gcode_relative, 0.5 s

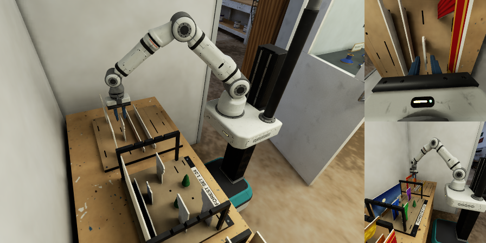R 620 -207 161, 0 0 -100, 100 -4 0, 26. Base. Camera 776 646 816, -41 -66 -63, -87 49 6

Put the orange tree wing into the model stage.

G91 G1 X-0.7 Y-0.2 Z-23.1
